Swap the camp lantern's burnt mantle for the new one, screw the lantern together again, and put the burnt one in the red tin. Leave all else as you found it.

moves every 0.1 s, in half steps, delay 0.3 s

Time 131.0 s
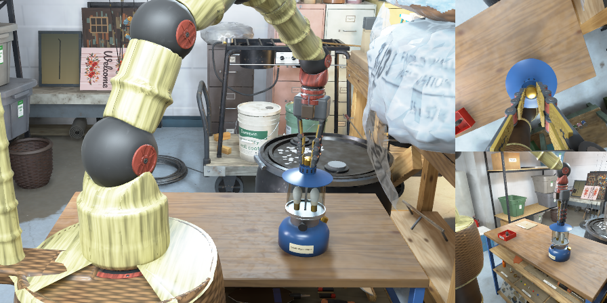C520 R559629590499600499590501457024e504505517

R498500502500500498515
hold
hold
hold
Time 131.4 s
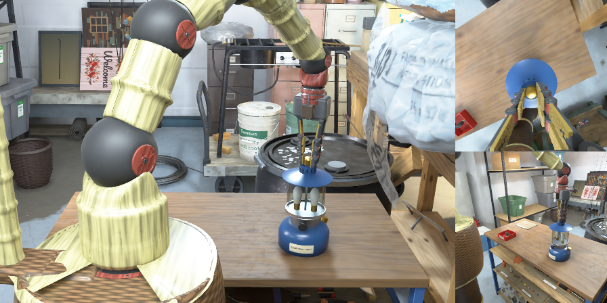C520 R559629591498600499590501456024e505506517

hold
hold
R498496494500484500500
R498496496500456500500
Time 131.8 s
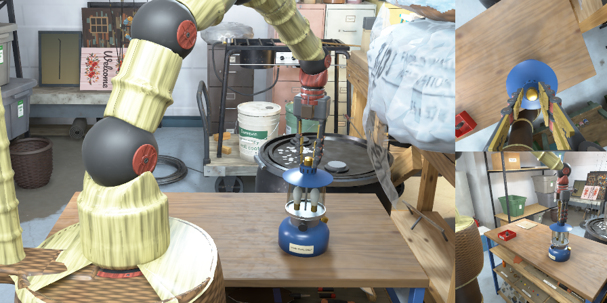C520 R560629592499600499590500456038e504506518

R498496498500426500500
R496496498500402500500
R496496496500390500500
R496496496500386500500
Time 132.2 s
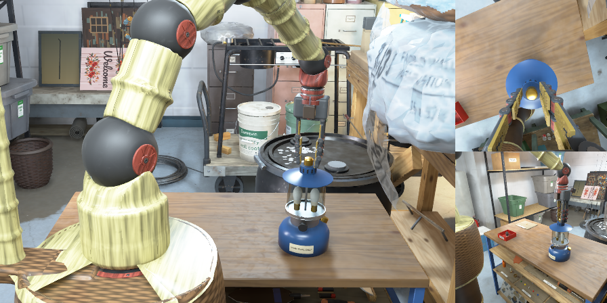C520 R559629591499600498595500469039e504505517

R498496496500386500500
R498496498500386500500
R498496498500388500500
R498496498500388500500
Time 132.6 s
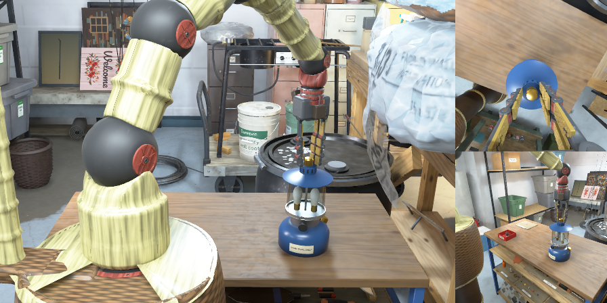C520 R558629590501600498586500552039e504505517

R498496498500386500500
R498496498500386500500
R496496498500386500500
R498496498500386500500
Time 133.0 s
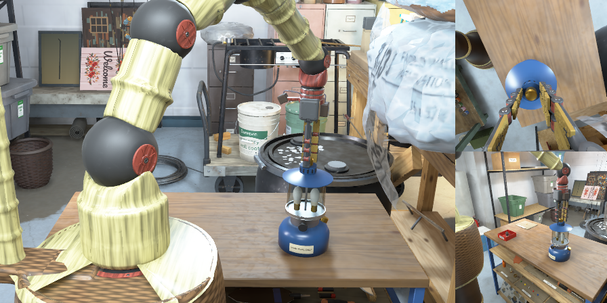C520 R557629589502600499521501598039e504505517

R498496496500388500500
R498496496500388500500
R496496498500386500500
R498496498500386500500
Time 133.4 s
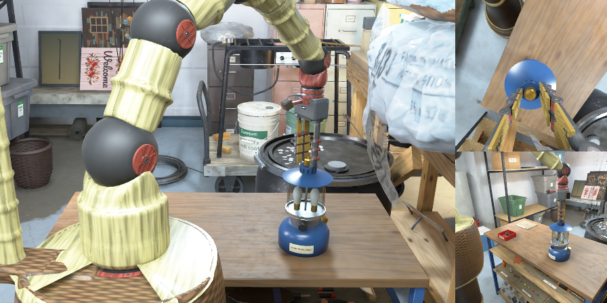C520 R558629588502600500443500582039e504505517

R498494498500386500500
R498494498500386500500
R498496498500388500500
R498496498500388500500
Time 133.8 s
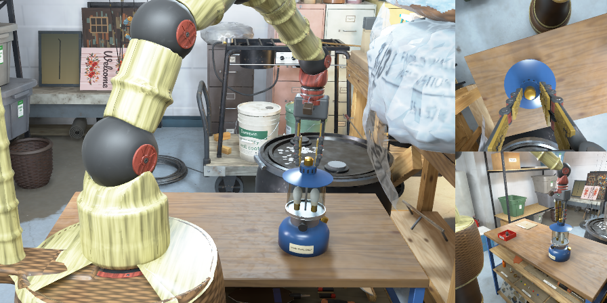C520 R559629587500600501401500514039e504505517

R498496496500386500500
R498496496502386500500
R498496496502396500500
R498496496500410500500
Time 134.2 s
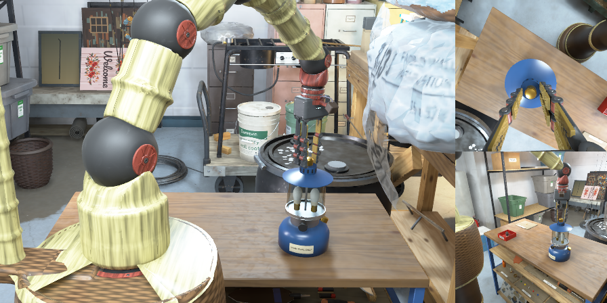C520 R561629588499600501422500437039e505505517

R498496498500438498500
R496496498500470498500
hold
hold
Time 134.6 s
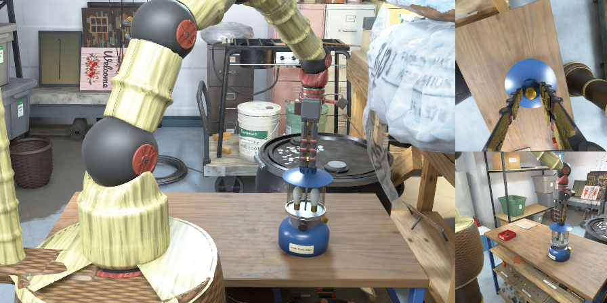C520 R561629589498600501476500403039e505505517

R498496498502502500477
hold
R498496498500500500500
hold
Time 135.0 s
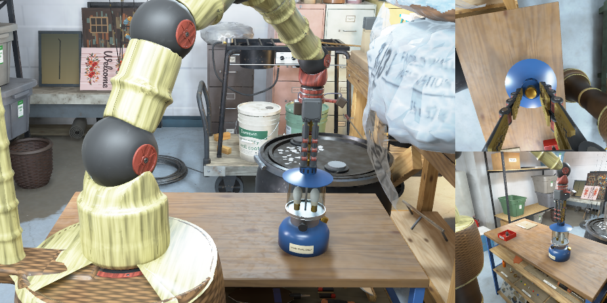C520 R561629589499600500489500401039e504505517

hold
hold
hold
hold
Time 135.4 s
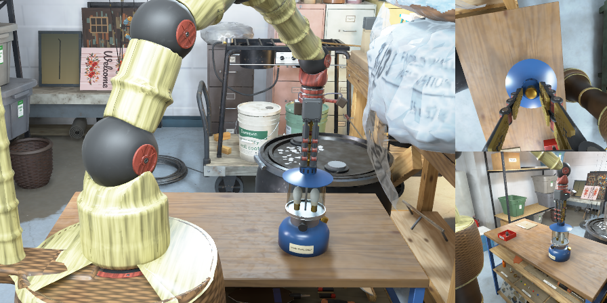C520 R561629589499600501489500401036e504505517

hold
hold
R498496498500516500500
R498496498500544500500
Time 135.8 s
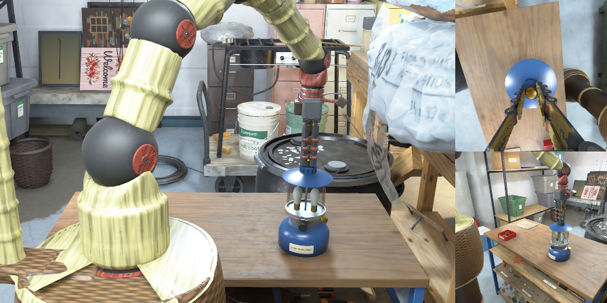C520 R561629589499600500488500401024e504505517

R498496498500572500500
R498496496500594500500
R498496496500606500500
R498496496500610500500
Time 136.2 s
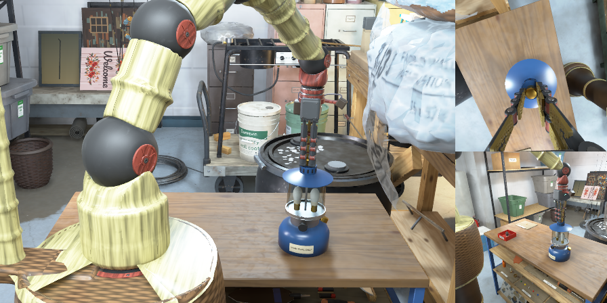C520 R561629589499600501475500403024e504505517

R498498496500610500500
R498498496500610500500
R498498496500612500500
R496498496500612500500
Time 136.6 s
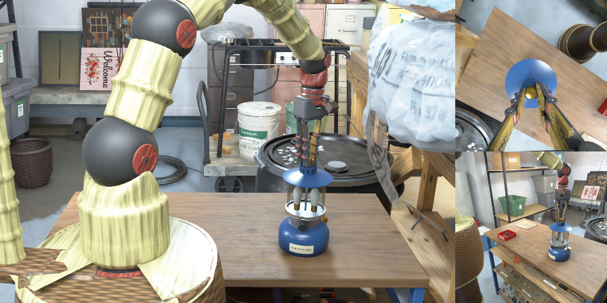C520 R561629588500600501417500444024e504505517

R496498496500610500500
R494498496500610500500
R494498496500612500500
R494500496500612500500
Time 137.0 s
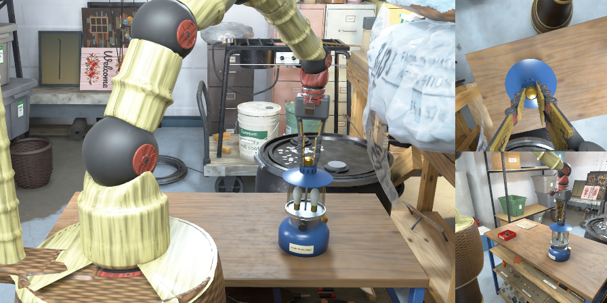C520 R560629587501600501405500531024e505505517

R492500497500610500500
R492500497500610500500
R492500497500610500500
R492500497500610500500
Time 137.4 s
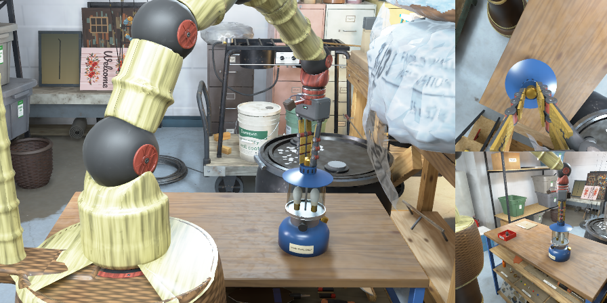C520 R559629588501600500456500590024e505505517

R492500497500610502500
R492500499500612502500
R492500499500612502500
R492500499500610502490
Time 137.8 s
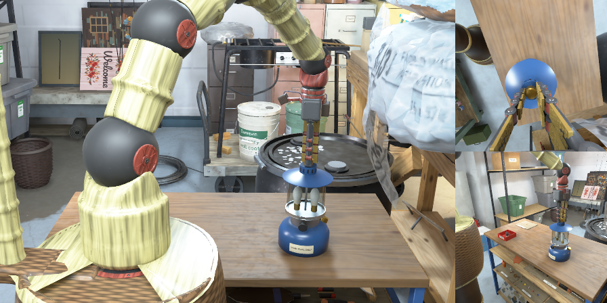C520 R558629589502600500524500597024e504505517

R494500498500602502500
R494500498500588502500
R494500498500562502500
R494500498500530502500
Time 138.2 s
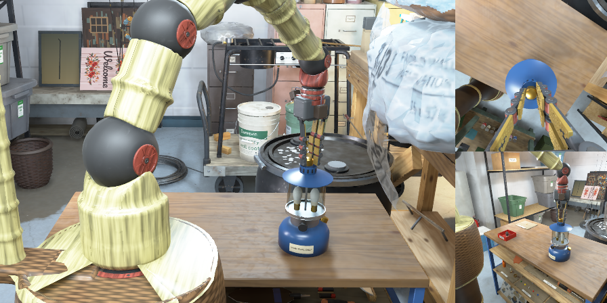C520 R558629590501600499591500542024e504505517

hold
hold
hold
hold
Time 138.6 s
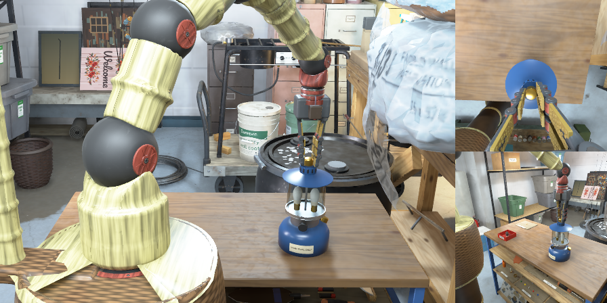C520 R559629591500600499600500507024e504505517

R494500498500500502518
hold
hold
hold
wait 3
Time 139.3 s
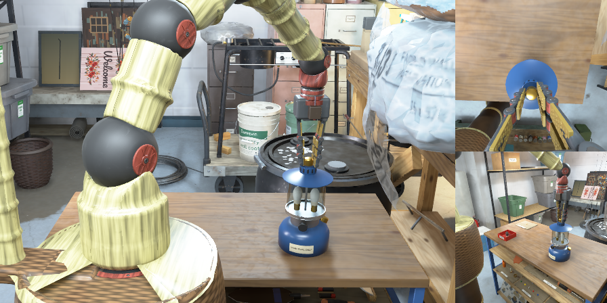C520 R558630591500600499600500507027e504505517

hold
R498488498
R496470498
R493446492500500500540
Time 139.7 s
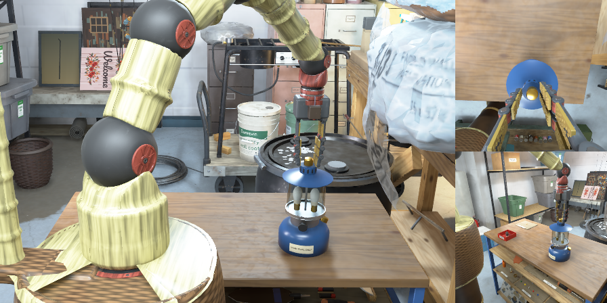C520 R558630591499600499600501507041e504505517

R487426481500500500540
R473420464500500500540
R456424447500500500540
R445438434498500500540
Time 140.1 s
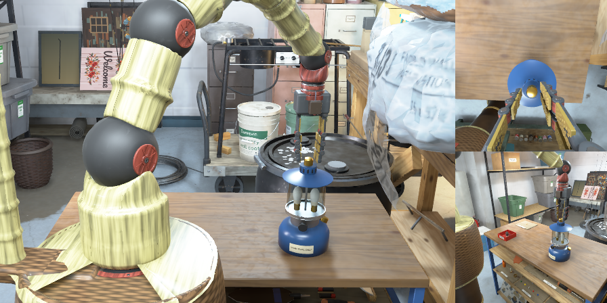C520 R558626591499600499600501507042e503503515

R445448430498498500540
R453462437498498500540
R465474454498500502540
R478486474498500502540
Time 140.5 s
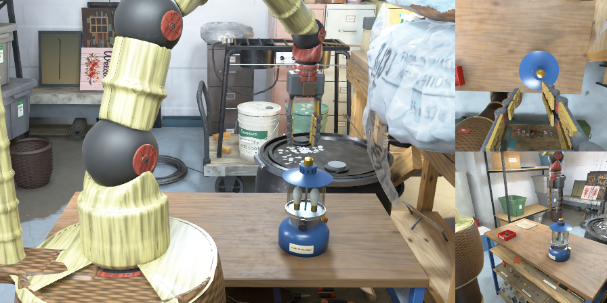C520 R551610581500600499600500507054e495490505

R489494489498500502540
R496498496498500500540
R498498498500500500534
hold
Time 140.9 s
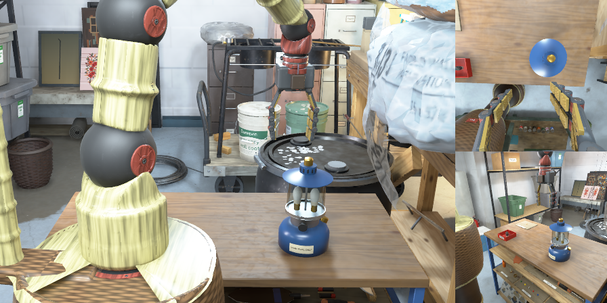C520 R543604571500600499600500507089e488484496

hold
hold
hold
hold
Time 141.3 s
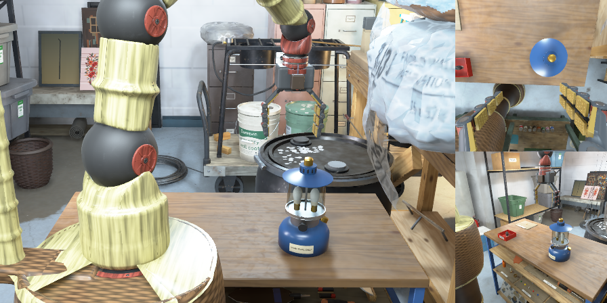C520 R543605571499600499600501507124e488484496

hold
hold
hold
hold
